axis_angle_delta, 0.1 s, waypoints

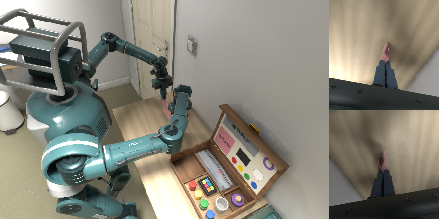R 493 116 125, -4 21 -98, -99 -16 0, 2. L 465 284 127, 3 -20 -98, 99 16 -1, 2. Base. Camera 212 -627 944, 20 69 -70, 96 -27 0

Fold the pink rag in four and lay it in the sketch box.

right position: 1.8 -1.3 0.0; rotation: -0.84 -0.53 0.06 0.7; gripper: 0.3
left position: 1.8 -1.4 -0.2; rotation: 0.01 -0.97 0.24 0.4; gripper: 0.3
base: 0.0 0.0 0.0
